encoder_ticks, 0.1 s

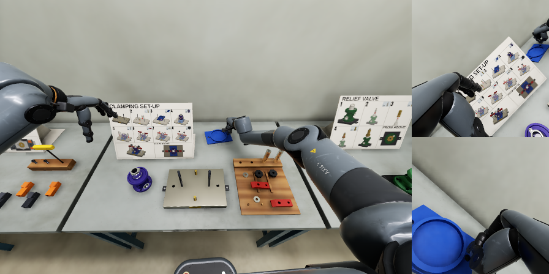R joints 70 28 -120 41 32 -11 101, 784 -190 34, 17 1 -98, 98 5 18, 0, tips 34 48 86, 22 32 116, 6 44 75, -13 40 67. L joints 10 78 3 129 71 -74 29, 522 317 345, 0 0 -100, -98 22 0, 96, tips 17 13 122, 29 -106 123, 6 -107 125, -18 -107 121. Torso joints 789. Base. Head -4 47. Camera 130 -5 686, 68 -4 -73, -6 -100 0
2845,2368,678,2513,2416,1927,3203,0,34,48,86,22,32,116,6,44,75,-13,40,67,2157,2939,2084,3512,2855,1202,2379,96,17,13,122,29,-106,123,6,-107,125,-18,-107,121,789,0,0,2048,2006,2582

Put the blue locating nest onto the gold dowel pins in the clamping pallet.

2869,2396,681,2566,2416,1908,3201,0,26,46,81,23,42,122,6,43,75,-13,40,67,2177,2946,2093,3506,2877,1185,2377,96,17,13,122,29,-106,123,6,-107,125,-18,-107,121,775,0,0,2048,2005,2582
